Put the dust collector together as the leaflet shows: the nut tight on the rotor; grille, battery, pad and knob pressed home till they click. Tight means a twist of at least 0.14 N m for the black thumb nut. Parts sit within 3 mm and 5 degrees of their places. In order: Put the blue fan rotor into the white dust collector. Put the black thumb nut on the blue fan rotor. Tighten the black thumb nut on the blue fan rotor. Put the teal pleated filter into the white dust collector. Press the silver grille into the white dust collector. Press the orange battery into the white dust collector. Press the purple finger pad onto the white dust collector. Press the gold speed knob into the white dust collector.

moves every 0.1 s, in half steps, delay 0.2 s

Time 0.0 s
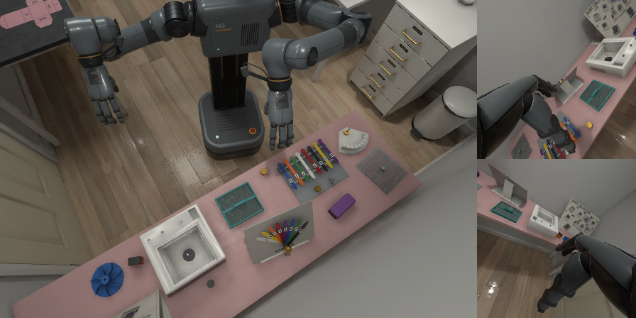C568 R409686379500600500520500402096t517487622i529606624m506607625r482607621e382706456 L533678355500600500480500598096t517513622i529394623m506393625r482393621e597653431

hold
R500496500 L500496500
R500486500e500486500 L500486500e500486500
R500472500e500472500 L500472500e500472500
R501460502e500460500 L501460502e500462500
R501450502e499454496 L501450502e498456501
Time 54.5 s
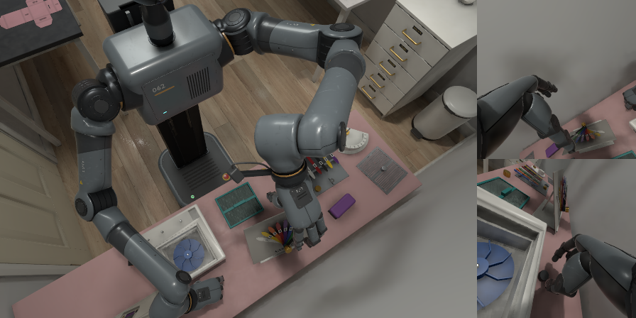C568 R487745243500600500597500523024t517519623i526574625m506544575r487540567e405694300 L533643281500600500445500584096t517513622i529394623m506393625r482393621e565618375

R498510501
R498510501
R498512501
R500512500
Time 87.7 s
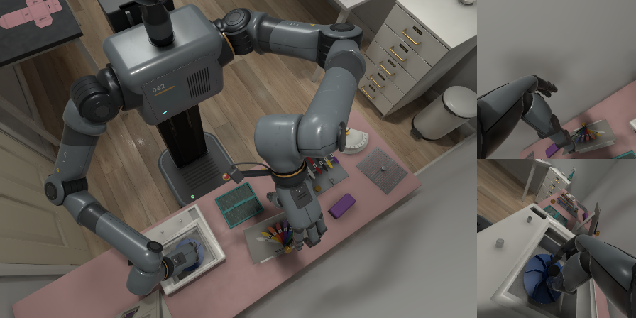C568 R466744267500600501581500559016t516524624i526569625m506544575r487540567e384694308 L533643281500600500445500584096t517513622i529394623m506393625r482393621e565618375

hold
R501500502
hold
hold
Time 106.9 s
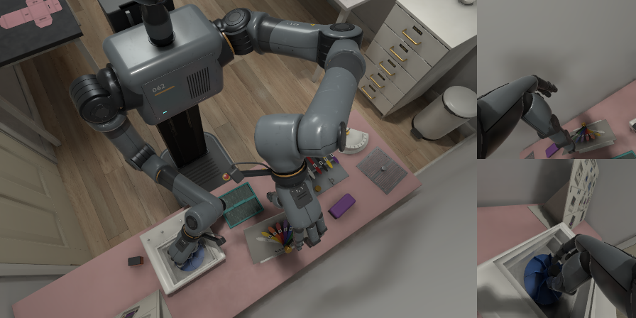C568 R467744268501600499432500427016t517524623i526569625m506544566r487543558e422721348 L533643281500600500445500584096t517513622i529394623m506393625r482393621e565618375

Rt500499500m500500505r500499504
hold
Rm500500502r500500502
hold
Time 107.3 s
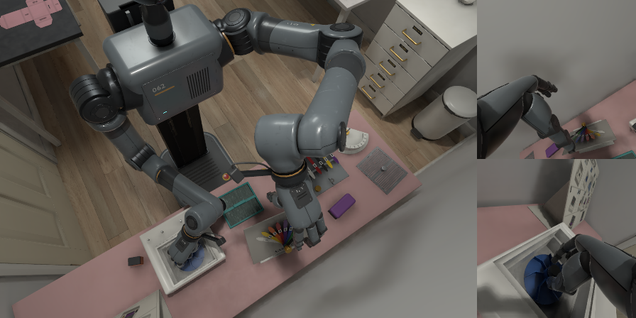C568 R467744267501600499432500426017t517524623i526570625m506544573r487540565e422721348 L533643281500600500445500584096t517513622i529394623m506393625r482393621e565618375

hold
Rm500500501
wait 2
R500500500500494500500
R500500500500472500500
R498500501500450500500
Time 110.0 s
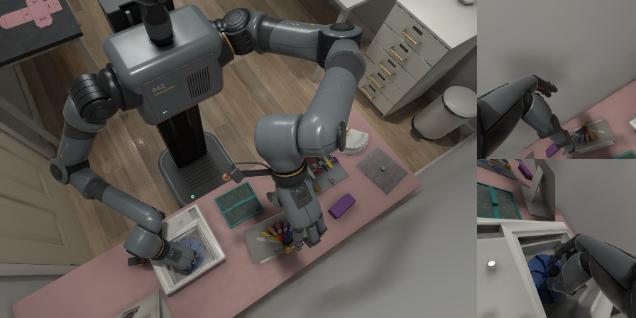C568 R466744267501600501595499470017t516523623i526570625m506544575r487540567e374703329 L533643281500600500445500584096t517513622i529394623m506393625r482393621e565618375

R500500500502450499500
R500500500500448500500
R500498500500444500500
R500498500500440500500
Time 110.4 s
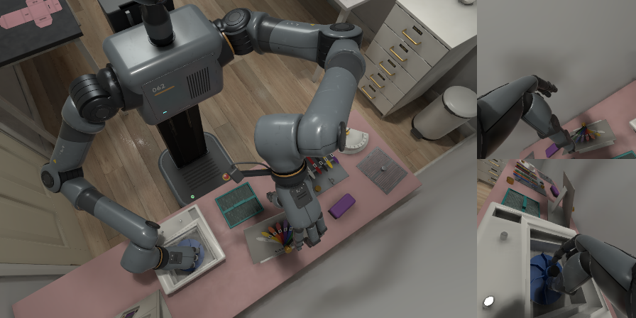C568 R466745267500600501600499507017t516523623i526570625m506544575r487540567e374697320 L533643281500600500445500584096t517513622i529394623m506393625r482393621e565618375

R502500499500438500500
R502500501500438500500
R500498500500440500500
R500500500501440502500
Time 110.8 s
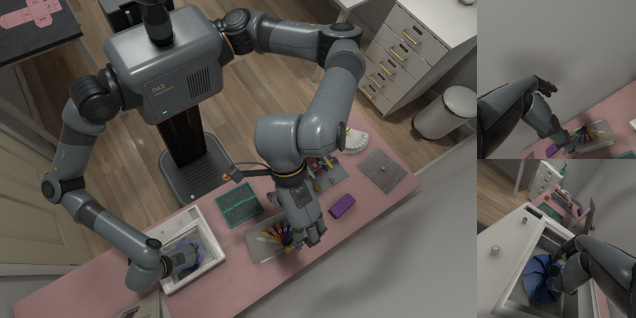C568 R466744267500600501586499550017t516523623i526570625m506544575r487540567e381694310 L533643281500600500445500584096t517513622i529394623m506393625r482393621e565618375

R500500500501460502500
R500498500500484500500
hold
hold
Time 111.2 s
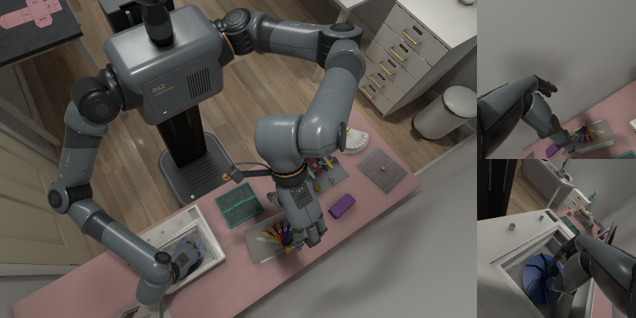C568 R466744267499600501568499574017t516523623i526570625m506544575r487540567e387692305 L533643281500600500445500584096t517513622i529394623m506393625r482393621e565618375

hold
hold
hold
Rt500504500i499496500
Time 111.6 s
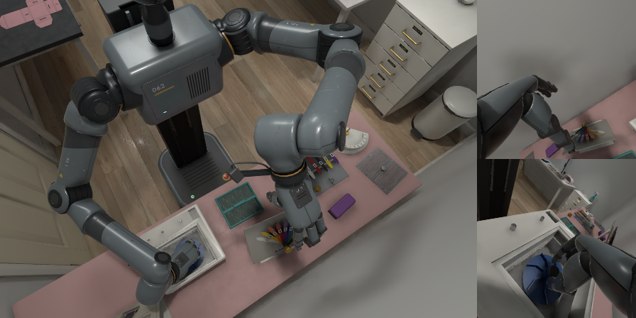C568 R466744267500600501568499574017t516523623i526570625m506544575r487540567e387692305 L533643281500600500445500584096t517513622i529394623m506393625r482393621e565618375

hold
Rt500504500i499495500
Rt500499500i499495500
Ri499495500
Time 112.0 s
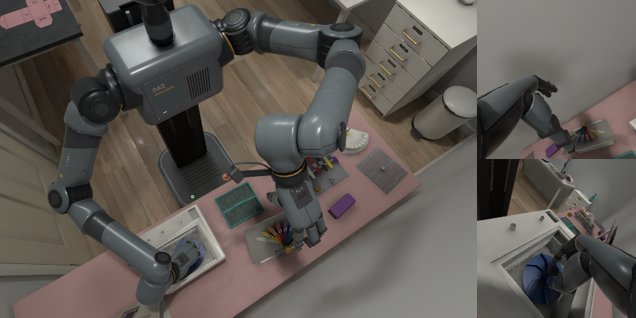C568 R466744267500600501568500574013t516526623i525566625m506544575r487540567e387692305 L533643281500600500445500584096t517513622i529394623m506393625r482393621e565618375

Rt501501500i500499500
Rt501506499i500496498m500500499r500500499
Rt501506499m500500497r500500497
Ri500495499
R500500500m500500497r500500497
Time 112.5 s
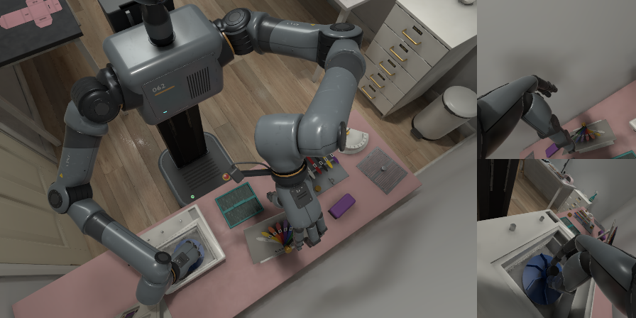C568 R466744267500600501568500574011t517526623i525563624m506544574r487540566e387692305 L533643281500600500445500584096t517513622i529394623m506393625r482393621e565618375

Rm500500497r500500497
Rm500500497
hold
Rt501505499m500500498r500501499
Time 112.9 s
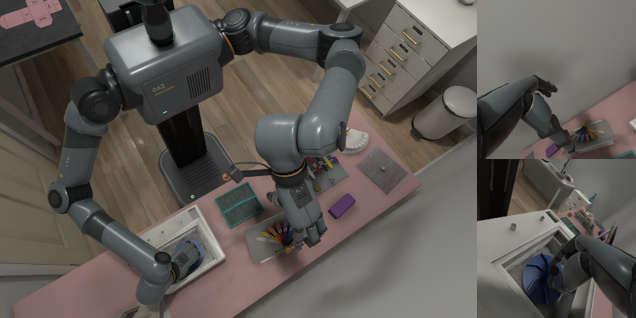C568 R466744267500600501568499574011t517527623i525563625m506544570r487540562e387692305 L533643281500600500445500584096t517513622i529394623m506393625r482393621e565618375

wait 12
R500500500500512500500
R500500500500544500500
R500500500500568500500
R498500501500578500500t501506499i500495498m500500499r500501499
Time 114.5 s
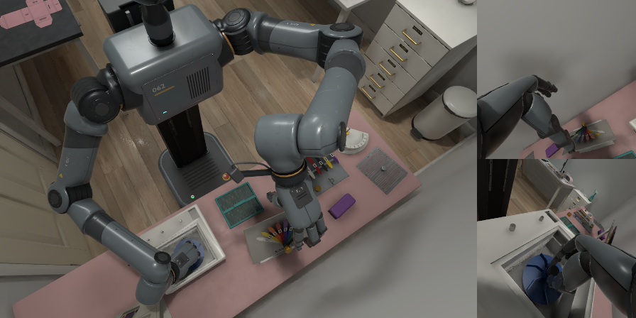C568 R466744267500600501573500568011t517527623i525563625m506544568r487541561e384693307 L533643281500600500445500584096t517513622i529394623m506393625r482393621e565618375

R498500501500578500500t501507499i500493498m500500498r500501498
R498500501500574500500t501508499m500500497r500501498
R500500500500572500500i499491497r500501498
R501500502500562500500t502509498i499490497m500501498r500501498
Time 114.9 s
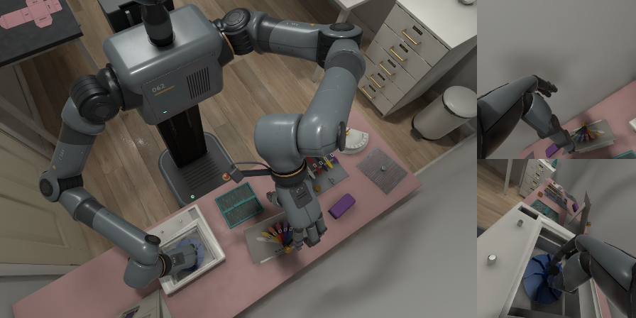C568 R466744267500600502598500518010t516527623i525563625m506544567r487542560e374695318 L533643281500600500445500584096t517513622i529394623m506393625r482393621e565618375

R501500502499552498500i499489497m500501498
R500502500499548498500t503511498
R500500500500548500500r500500499
R500500500499548502500
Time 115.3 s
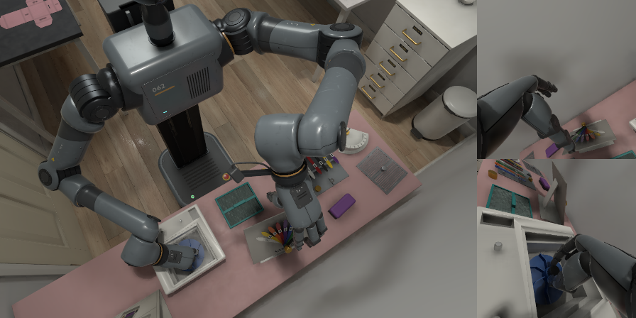C568 R466744268501600502596499473010t516528623i525563625m506545564r486543557e371700327 L533643281500600500445500584096t517513622i529394623m506393625r482393621e565618375

R500502500498546501500
R500502500500546500500
R500502500500546500500
R500502500500546500500
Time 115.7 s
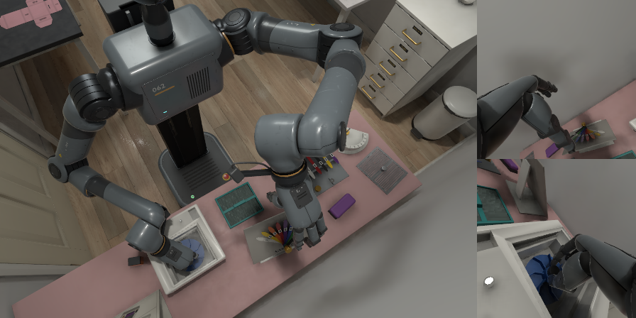C568 R466744268502600501581499441009t516528624i525563625m506545564r486543557e375706335 L533643281500600500445500584096t517513622i529394623m506393625r482393621e565618375

R500500500501548502500
R500500500501552502500
R500502500498554501500
R500502500498556501500
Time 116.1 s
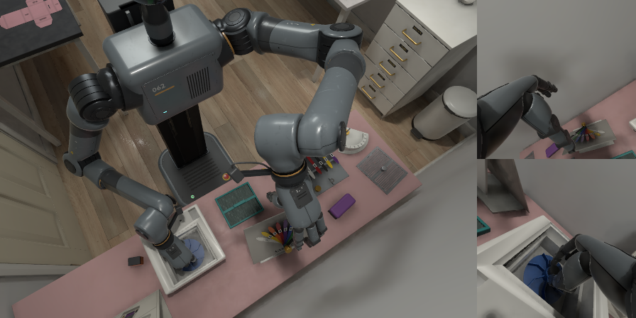C568 R466744268502600501555500417009t516528624i525563625m506545564r486543557e383713342 L533643281500600500445500584096t517513622i529394623m506393625r482393621e565618375

R500500500501558502500
R500500500501564502500
R500502500501572502500
R500502500501578502500
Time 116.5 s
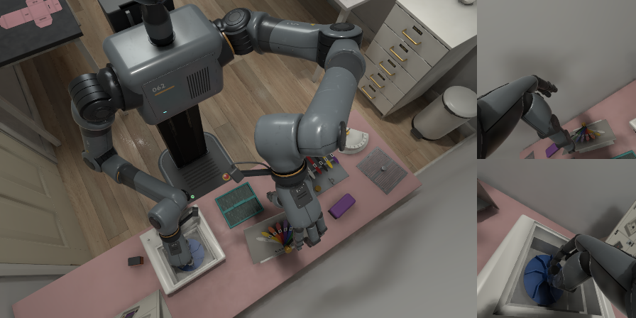C568 R466744268502600500515500401009t516528624i525563625m506545564r486543557e395719347 L533643281500600500445500584096t517513622i529394623m506393625r482393621e565618375

R500500500501580502500
R500500500498578501500
R500500500498576501500
R499500502501552502500
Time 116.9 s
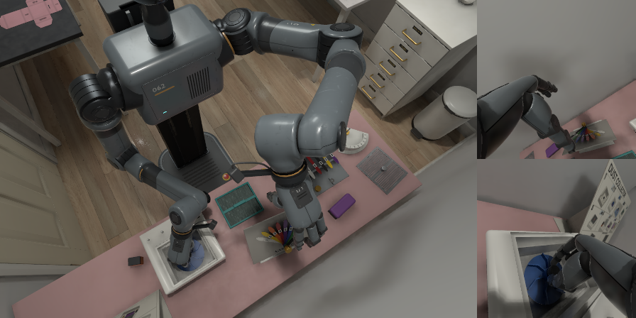C568 R466744267502600500458500409009t516529624i525563625m506545564r486543557e414721349 L533643281500600500445500584096t517513622i529394623m506393625r482393621e565618375

hold
R499500502500504500500
R499500502500500500500
R498498501500500500500t502508498i499490497
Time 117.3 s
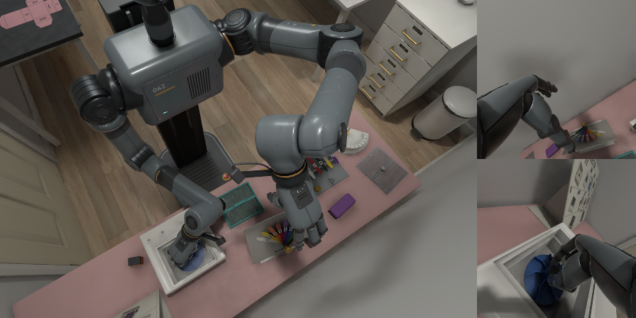C568 R467744267501600499432500427009t517529624i525563625m506545564r486543557e422721348 L533643281500600500445500584096t517513622i529394623m506393625r482393621e565618375

Rt501503499i500496499
Rt499500500i500501500
Rt500499500
Rt500498500i500502500
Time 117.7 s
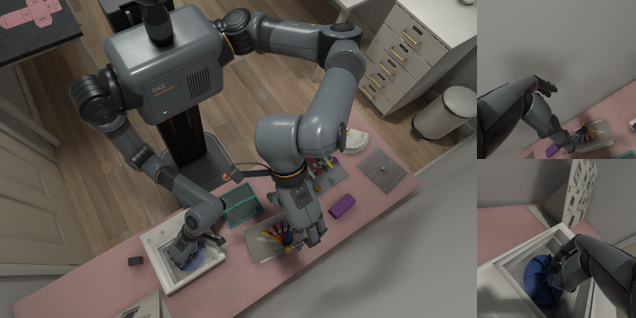C568 R466744267501600498431500427010t517528624i525564625m506545564r486543557e422721348 L533643281500600500445500584096t517513622i529394623m506393625r482393621e565618375

Rt500498500i500502500
R500500500t500496500i500505500m500500501
Rm500499505r500499504
Rm500500506r500497506
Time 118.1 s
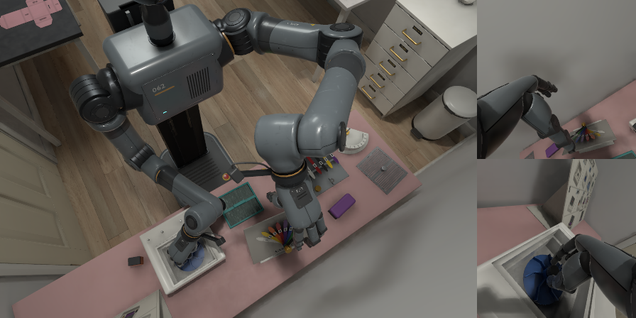C568 R466744268501600498432500427014t516525624i525567626m506545564r486543557e422721348 L533643281500600500445500584096t517513622i529394623m506393625r482393621e565618375

Rt500499500i500500499m500500506r500497507
Rm500500506r500499505
Rr500500504
Rm500499504
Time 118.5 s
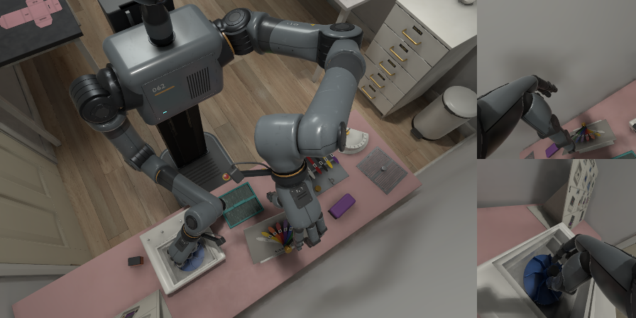C568 R466744268501600499432500427017t517523624i526569625m506545571r487540564e422721348 L533643281500600500445500584096t517513622i529394623m506393625r482393621e565618375

Rr500500502
hold
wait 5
R500500500500490500500
R500500500500466500500
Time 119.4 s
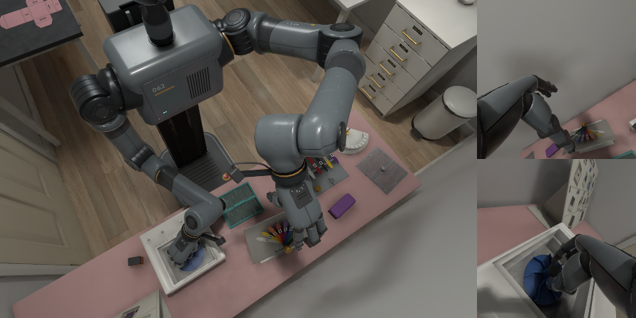C568 R466744267501600498432500427017t516523624i526569625m506544575r487540567e422721348 L533643281500600500445500584096t517513622i529394623m506393625r482393621e565618375

R499500502500446500500
R499500502500440500500
R498500501499438498500
R500500500499438498500
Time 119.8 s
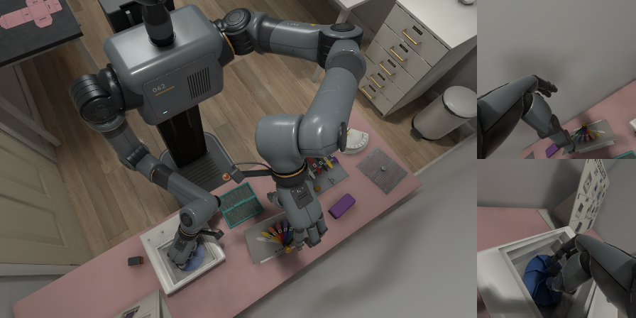C568 R466744268501600499455500411017t516523624i526569625m506544575r487540567e412721350 L533643281500600500445500584096t517513622i529394623m506393625r482393621e565618375

R500500500500438500500
R500500500500438500500
R500500500499438498500
R498500501499440498500
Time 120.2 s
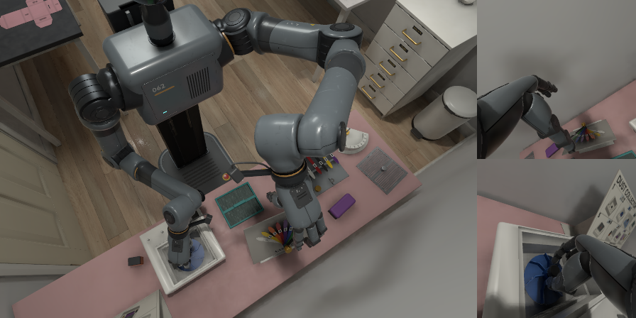C568 R466744268501600500500500400017t516523624i526569625m506544575r487540567e398720349 L533643281500600500445500584096t517513622i529394623m506393625r482393621e565618375

R498498499501444498500
R499500498502448499500
R499500498500450500500
R499498498499452498500
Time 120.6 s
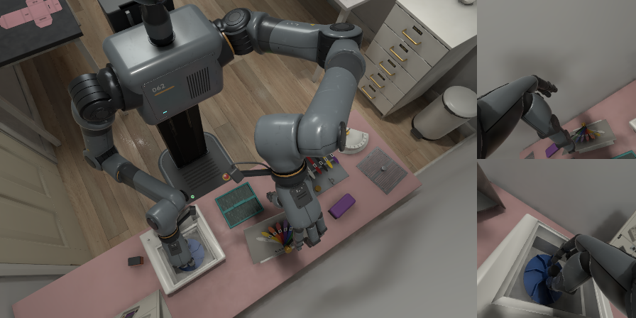C568 R466744268502600501543500410017t516523624i526569625m506544575r487540567e386715345 L533643281500600500445500584096t517513622i529394623m506393625r482393621e565618375

R500498500501454498500
R499498498500454500500
R499500498500456500500
R500500500502456499500
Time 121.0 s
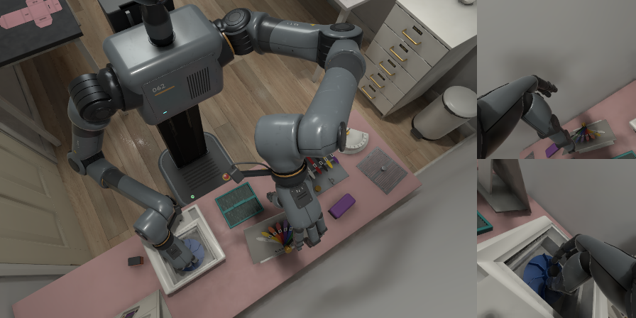C568 R466744268502600501572500431017t516523624i526569625m506544575r487540567e378710338 L533643281500600500445500584096t517513622i529394623m506393625r482393621e565618375

R500500500502456499500
R499498498499456498500
R498500501499456498500
R500500500502452499500
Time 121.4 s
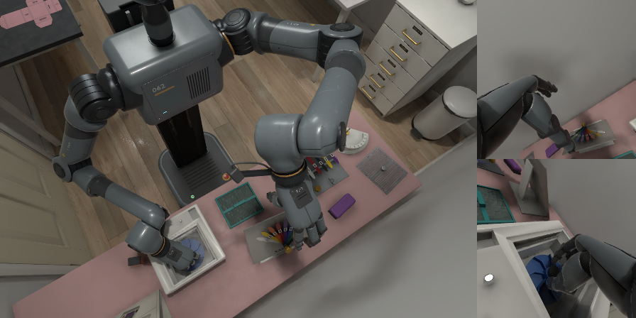C568 R466744267501600501591500458017t516523624i526569625m506544575r487540567e374703330 L533643281500600500445500584096t517513622i529394623m506393625r482393621e565618375

R500500500502450499500
R499498498500448500500
R499500498500446500500
R500500500500444500500
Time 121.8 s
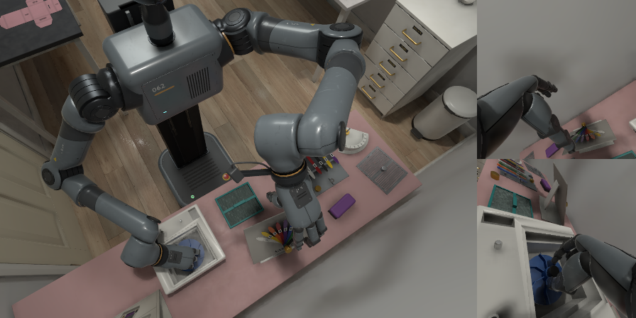C568 R466744267501600502600499494017t516523624i526569625m506544575r487540567e373697321 L533643281500600500445500584096t517513622i529394623m506393625r482393621e565618375

R501498502500442500500
R500498500500438500500
R500500500501438502500
R500500500502438501500
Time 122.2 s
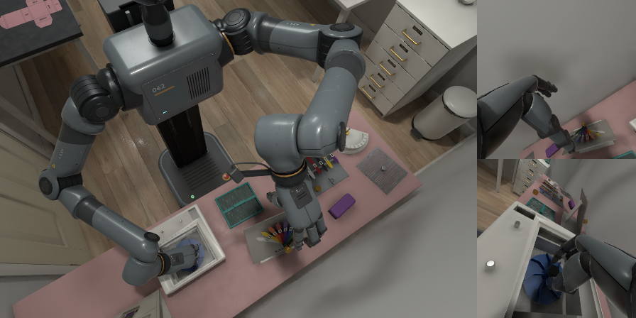C568 R466744267500600501593499536017t516523624i526569625m506544575r487540567e379694312 L533643281500600500445500584096t517513622i529394623m506393625r482393621e565618375

R500500500502444499500
R502498499500464500500
hold
hold
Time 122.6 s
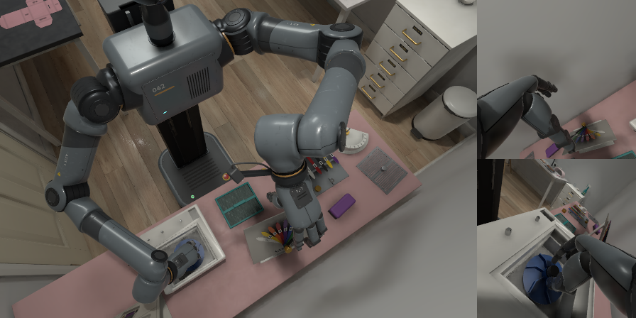C568 R466744267500600502570499572017t516523624i526569625m506544575r487540567e387691304 L533643281500600500445500584096t517513622i529394623m506393625r482393621e565618375

R499500502
hold
hold
hold
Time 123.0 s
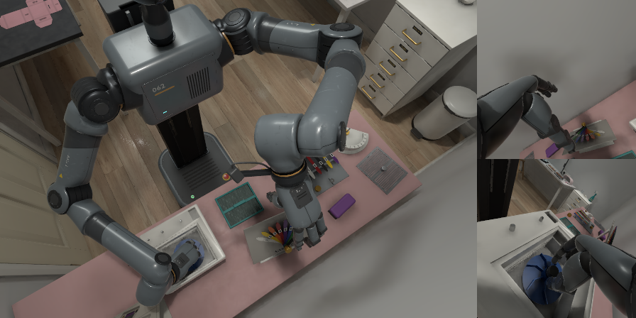C568 R466744267499600502568499573017t516523624i526569625m506544575r487540567e387691304 L533643281500600500445500584096t517513622i529394623m506393625r482393621e565618375

Rt500506500i499496501
hold
Rt500506500i499495500
Rt500500499i499493499
Ri499493499
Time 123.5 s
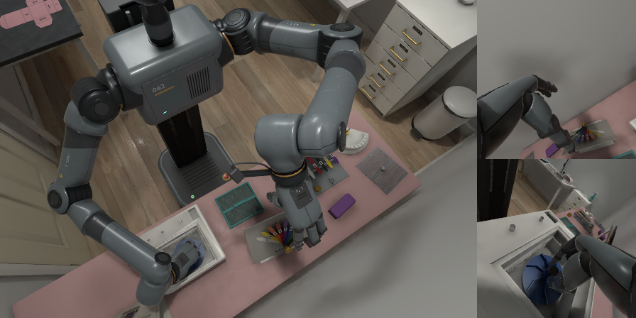C568 R466744267499600502568499573012t516526624i525566626m506544575r487540567e387691304 L533643281500600500445500584096t517513622i529394623m506393625r482393621e565618375

Rt501505499i500497499
R500500500t501510499i499494498m500500498r500500498
Rt501509499m500500497r500500497
Rt501507499i500496499
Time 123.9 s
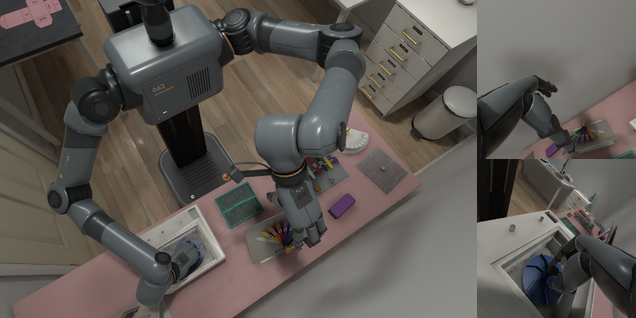C568 R466744267499600502568499573011t516526624i525563625m506544575r487540567e387691304 L533643281500600500445500584096t517513622i529394623m506393625r482393621e565618375

Rm500500497r500500497
Rm500500497r500500497
Rm500500497
hold
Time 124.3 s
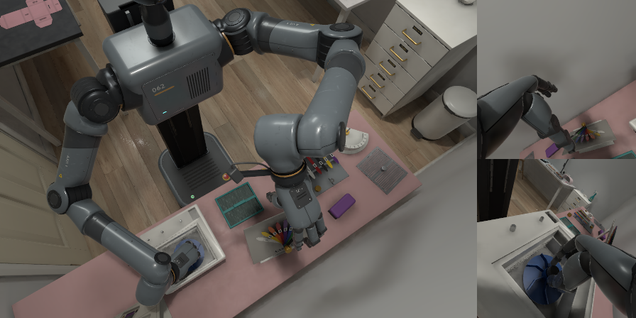C568 R466744267499600502568499573010t516527624i525563625m506544571r487540563e387691304 L533643281500600500445500584096t517513622i529394623m506393625r482393621e565618375

Rm500500498r500501499
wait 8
R500500500
hold
hold
hold
R500500500500518500500
R500500500500550500500
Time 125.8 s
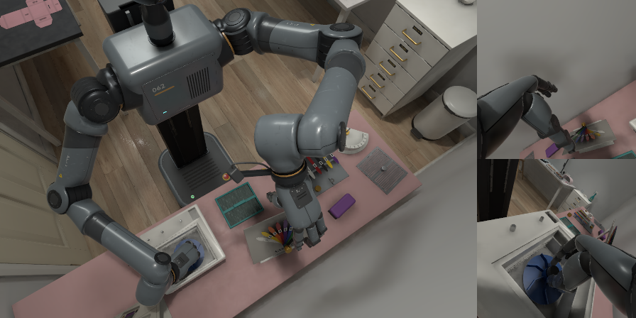C568 R466744267499600502568499573010t516527624i525563625m506544568r487541561e387691304 L533643281500600500445500584096t517513622i529394623m506393625r482393621e565618375

R501500502500572500500
R501500502500578500500t501507498i499494498
R501500502499576498500t501508498m500500499r500501499
R501500502499574498500t502509498i499493498m500501498r500501498
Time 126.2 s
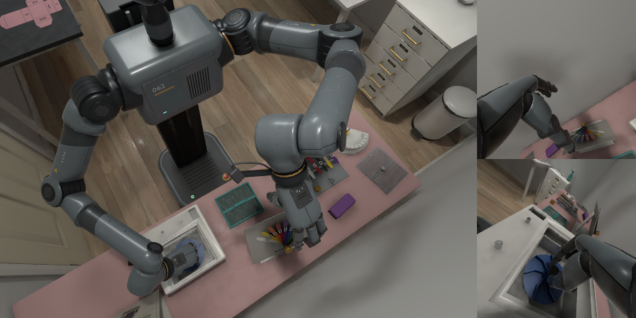C568 R466744267499600502594500535009t516528624i525563625m506544568r487541561e378694312 L533643281500600500445500584096t517513622i529394623m506393625r482393621e565618375

R500500500500570500500t502510498i499491498
R501500502500560500500t503511498i499490497m500501498r500501498
R501500502498550501500t503511497m500500498r500501498
R500500500498546501500i499490496m500500498
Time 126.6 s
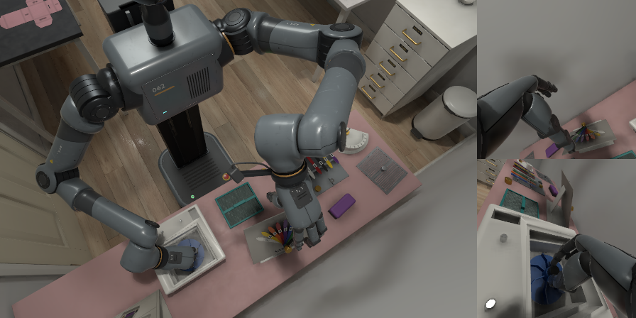C568 R466744268501600502599500484009t515528624i525563625m506545566r487542558e371697323 L533643281500600500445500584096t517513622i529394623m506393625r482393621e565618375

R500500500500546500500t503511497
R502500501500548500500t502507499i499493498r500500499
R501500502500548500500t502505499i499495499m500500501r500499501
R500500500500546500500t503506499m500500502
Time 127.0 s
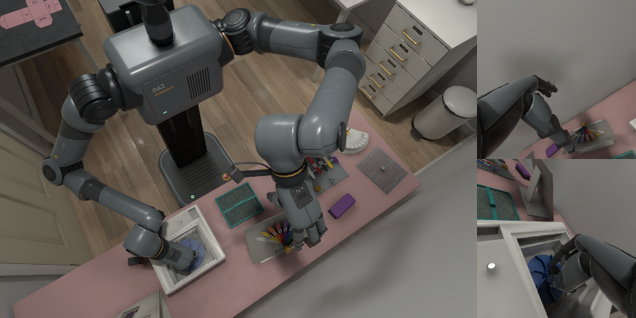C568 R466744268501600502587500451009t516528623i525563625m506545564r486543557e372702331 L533643281500600500445500584096t517513622i529394623m506393625r482393621e565618375

R500500500500546500500t503507499i500493498
R501500502498546501500t502508498i499492497
R501500502499548502500t502510498i499490497m500500499r500500499
R501500502501552502500m500500498r500501499
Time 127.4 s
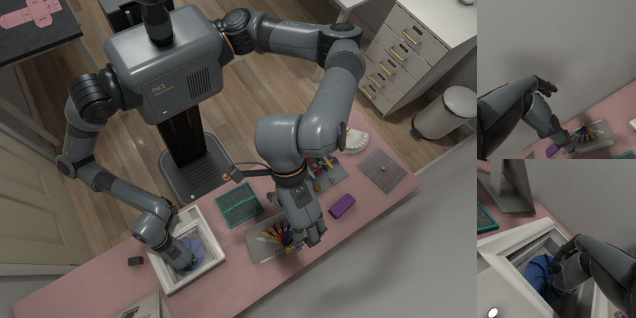C568 R466744268503600501565499424009t516528624i525563625m506545566r487542558e377709339 L533643281500600500445500584096t517513622i529394623m506393625r482393621e565618375

R500500500500554500500t502511497i499489496
R500500500500556500500t502509498i499490497
R500500500501558502500t502506499i499493498
R500500500499564502500t503504499i500495499m500500501r500499501
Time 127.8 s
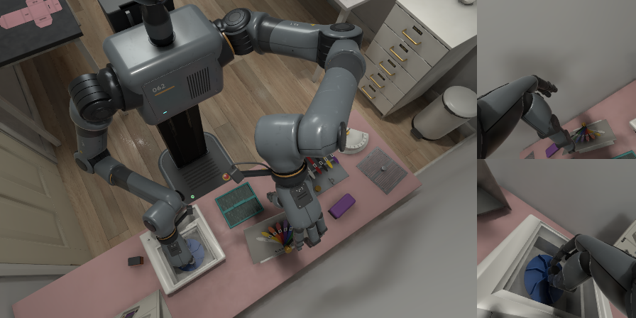C568 R466744268503600501530500405008t516529623i525563625m506545564r486543557e388716345 L533643281500600500445500584096t517513622i529394623m506393625r482393621e565618375

R500500500499574502500m500500502r500499502
R500500500500578500500t502505499i499494498m500499503
R500500500500578500500t501506499i499492498
R500500500501580502500t501507498i499491497m500499500
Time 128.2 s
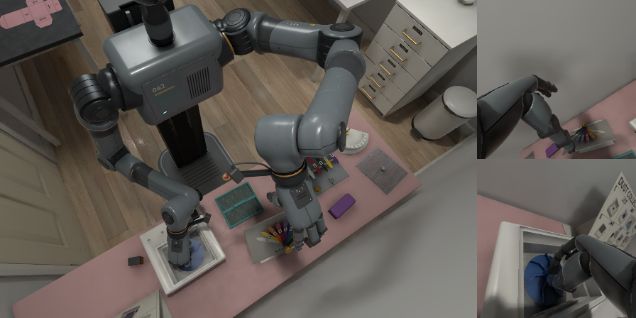C568 R466744268503600499477500403009t517529624i525564625m506544566r487542559e404721348 L533643281500600500445500584096t517513622i529394623m506393625r482393621e565618375

R500500500501576502500t501508498i499490497m500501498r500500499
R501500502501548502500t501507498i499492497r500501498
R501500502501518502500t501508498i499491497m500501498
R499500502t502509498i499490497
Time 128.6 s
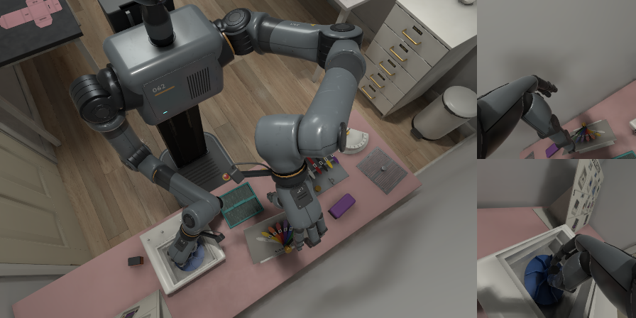C568 R467744267502600498433500426009t516529623i525563625m506545565r487542558e421721348 L533643281500600500445500584096t517513622i529394623m506393625r482393621e565618375

Rt502510498i499488497
Rt501508498i499491497e519500522
Rt500503499i500496499
Rt500499500i500501500
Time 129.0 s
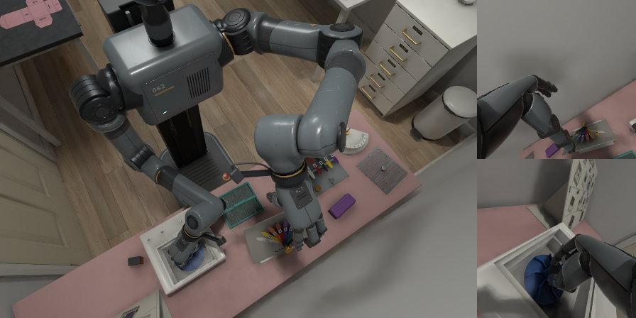C568 R467744267501600498431499427008t516529623i525563625m506545564r486543557e423721349 L533643281500600500445500584096t517513622i529394623m506393625r482393621e565618375

Ri500501500
Rt500498500i500501500
Rt500497500i500502500
Rt500496500i500503500
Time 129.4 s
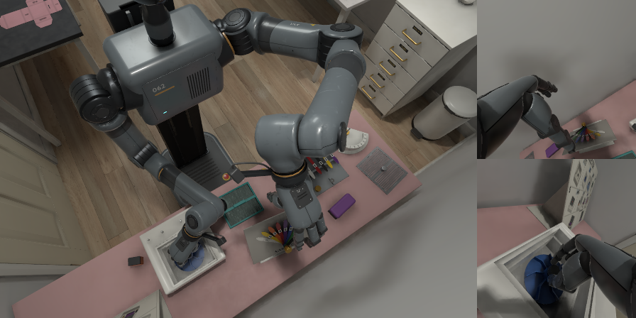C568 R467744268501600498432499427011t516528623i525566625m506545564r486543557e424721350 L533643281500600500445500584096t517513622i529394623m506393625r482393621e565618375

Rt500497500i500503499
hold
Ri500501500m500499505r500498504
Rm500500506r500499505
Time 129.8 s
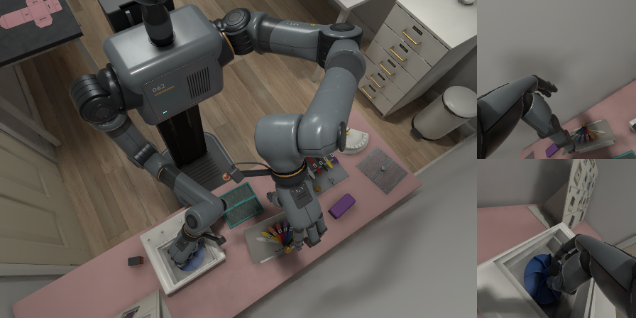C568 R467744268501600498432500427016t516524623i526569624m506545564r486543557e424721350 L533643281500600500445500584096t517513622i529394623m506393625r482393621e565618375

Rm500500506r500499505
Rt501499500m500500506r500499505
Rm500499505r500499505
hold
